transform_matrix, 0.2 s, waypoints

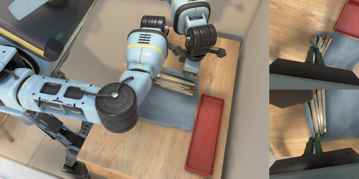R 437 85 71, 8 17 -98, -1 -99 -17, 7. L 554 80 69, -7 18 -98, -1 -98 -18, 7. Base. Camera 538 -565 771, -17 58 -79, 96 27 -1
right matrix: 0.997 -0.010 0.083 0.437 -0.024 -0.985 0.170 0.085 0.080 -0.171 -0.982 0.071; gripper: 0.007
left matrix: 0.998 -0.010 -0.067 0.554 0.002 -0.984 0.176 0.080 -0.068 -0.176 -0.982 0.069; gripper: 0.007
base: 0.000 0.000 0.000

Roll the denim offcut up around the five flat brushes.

right gripper: 0.008
left gripper: 0.008
